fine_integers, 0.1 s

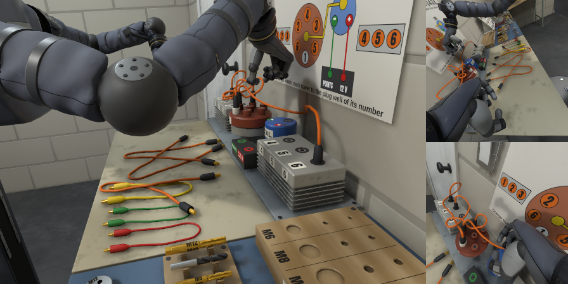R 626 -65 184, -14 25 -96, 89 46 -1, 10, tips 17 29 106, 18 65 108, 6 43 75, -10 40 66, -21 39 60. L 392 244 142, -17 -6 -98, -34 94 0, 11, tips 18 -28 106, 17 -66 108, 6 -43 74, -10 -40 67, -21 -39 59. Base. Camera 372 -721 321, 18 91 -37, 98 -21 -6
62566,-6542,18404,-14945,-24696,-2090,958,1737,2945,10601,1767,6477,10763,638,4329,7453,-980,4031,6649,-2127,3891,6005,39232,24450,14206,5110,-29236,413,1145,1753,-2811,10641,1739,-6564,10820,601,-4348,7422,-1013,-4005,6654,-2117,-3945,5915,0,0,0

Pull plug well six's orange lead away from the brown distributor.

64320,-4841,16078,-15390,-24644,-2463,970,1739,2938,10603,1766,6470,10755,632,4320,7388,-984,4031,6576,-2150,3894,5969,39213,24426,14219,5111,-29232,424,1124,1754,-2754,10630,1778,-6500,10800,596,-4345,7498,-1021,-4017,6698,-2153,-3963,5865,1,0,-1
